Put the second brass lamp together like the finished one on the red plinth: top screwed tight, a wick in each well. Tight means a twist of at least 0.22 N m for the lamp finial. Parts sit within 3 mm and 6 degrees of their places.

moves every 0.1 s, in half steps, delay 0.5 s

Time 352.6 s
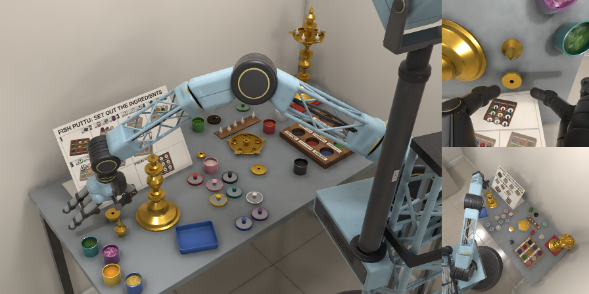C539 R412807552489597522410500455056t500460664i530624657m500539666r470625657e520685545

R500532500
R500538500
R500528502t500501496m500498497
R502522502t500505493m500494494
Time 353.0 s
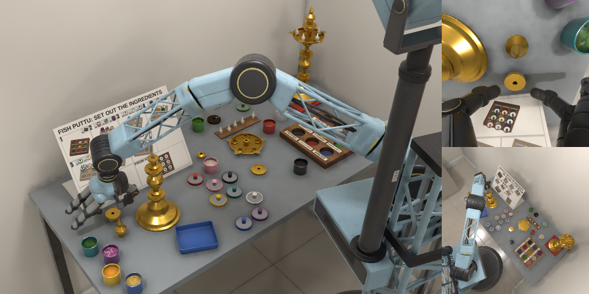C539 R412808553489597521411500455056t500460664i530624657m500539666r470625657e520686546

R502518500t500508494m500491495
R500510500t500510497m500490497
Rt500497504m500500501
R500500500t500500504i500496504m500495499r500497502
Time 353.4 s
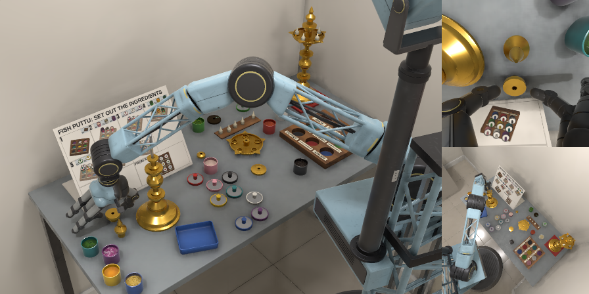C539 R412814553490597521411500455055t500460664i530624657m500538665r470625657e518690546

Rt500504501i500493506m500489496r500493506
Rt500509498i500493506m500486494r500493506
Ri500492506m500488496r500492506
R500496500t500511492i500492506m500485494r500492506
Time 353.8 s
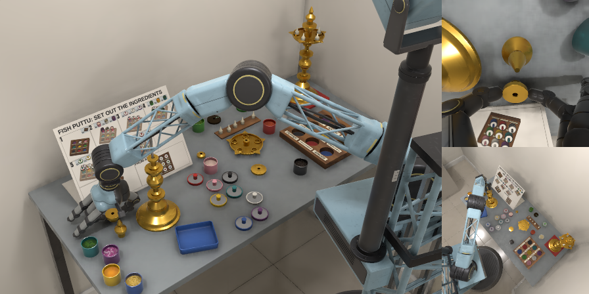C539 R412817553489597521411500455044t500466659i530624657m500532661r470625657e518691546

R500480500t500511492i500492506r500492506
R500458500i500492505r500492505
R496424499i500492505r500492505
R494402501i500492505r500492505
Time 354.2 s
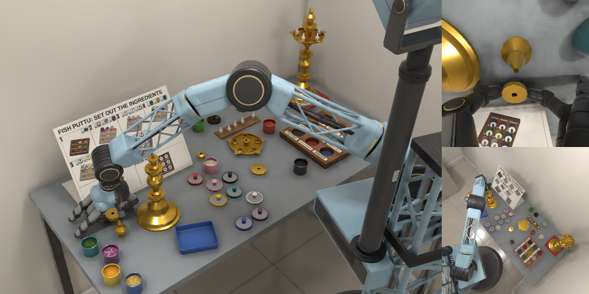C539 R412817553489597521411500455043t500464662i530618663m500530660r470618662e518691546

R490386501i500492504r500492504
R490382501500502500500
R490380501
R496382501i500495502r500495502
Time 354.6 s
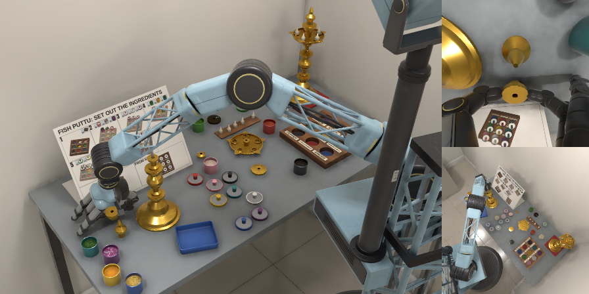C539 R411810553489597521411500455042t500465658i530607670m500530660r470607670e519687545

R502382502500502498500
R506380503500504498500e524462499
R512382504500504500500
R517384506500504500500
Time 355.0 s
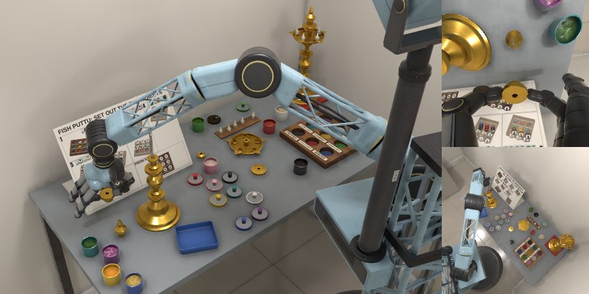C539 R409789553489597522410500456042t500465658i530599674m500530660r470599674e524677544

R531386506500504500500
R541392507500506498500
R557398512500506498500
R569406511498506498500
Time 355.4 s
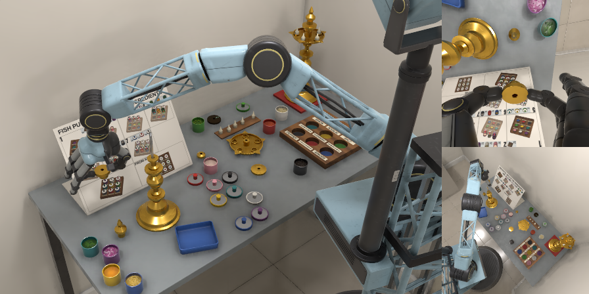C539 R410762553489597522409500458042t500466658i530595676m500530660r470595676e530668544

R583416511
R591428514
R593448510
R590466508500500498500
